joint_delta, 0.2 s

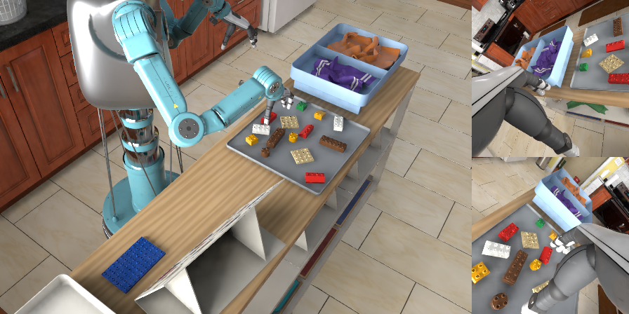R joints 25 43 -20 106 58 -71 -14, 471 -257 950, 0 0 -100, 76 65 0, 96, tips 15 -13 123, 21 106 124, 4 107 125. L joints 24 -2 -36 128 -12 -115 29, 405 65 1025, 0 0 -100, -100 0 0, 96, tips 15 12 123, 21 -106 124, 4 -106 125. Torso joints 384. Base. Camera 77 -1383 1915, 16 69 -71, 98 -20 3

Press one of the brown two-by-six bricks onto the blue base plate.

R499500501501500501500500t500500500i500501500m500500500 L501500500499500499500500 B494485546
